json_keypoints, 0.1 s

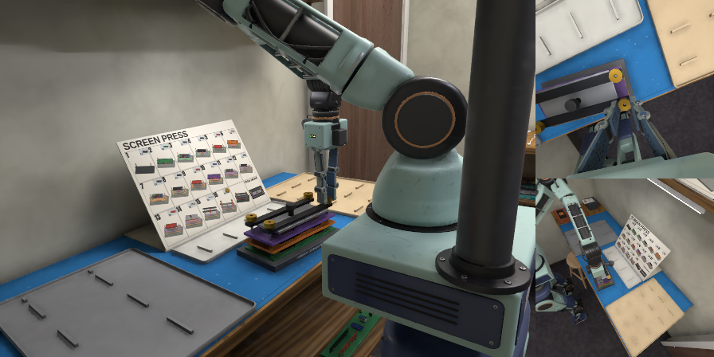R 329 -250 116, 0 0 -100, -16 -99 0, 23. Base. Camera -140 562 430, 60 -75 -28, -79 -62 -5
{"arm": {"points": [328.6, -249.4, 235.9, 332.0, -228.2, 115.8, 325.2, -270.9, 115.9]}, "base": [0.0, 0.0, 0.000]}

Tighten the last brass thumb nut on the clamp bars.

{"arm": {"points": [328.5, -248.4, 236.9, 334.8, -240.5, 116.9, 322.0, -256.5, 116.9]}, "base": [0.0, -0.1, 0.000]}
